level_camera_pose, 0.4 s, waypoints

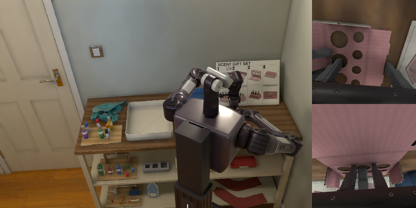R 388 1422 1548, 0 72 70, -100 0 0, 31. L 393 1426 1625, 0 100 -3, 0 3 100, 92. Base. Camera 1440, -5 63 78, 100 9 0
R597855637500572570400500500031 L598857656500600497500503600092 B500500500

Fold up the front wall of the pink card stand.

R597858637500573568400500499031 L598854654500600495500505600075
